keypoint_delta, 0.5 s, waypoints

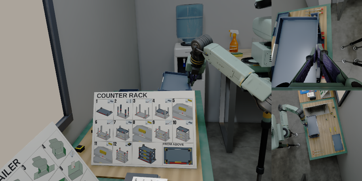R 247 393 1196, -8 83 56, 97 19 -15, 3. Base. Camera 627, -2 33 94, 100 7 0

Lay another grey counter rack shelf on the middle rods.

R488547506521508491512503492 B499500500
